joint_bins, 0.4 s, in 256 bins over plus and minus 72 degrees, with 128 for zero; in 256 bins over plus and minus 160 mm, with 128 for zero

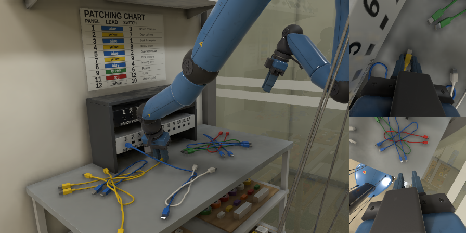R joints 33 -8 136 17 -110 -61, 383 -339 261, 39 7 -92, 56 -81 17, 24. L joints -8 35 30 27 -55 -75, 617 51 17, 15 -40 -90, -94 -35 0, 21. Torso joints 800. Base. Camera -139 761 437, 67 -70 -24, -73 -68 -4

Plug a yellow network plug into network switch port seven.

128 128 128 128 128 128 65 128 125 136 126 123 131 1 128 128 128 128
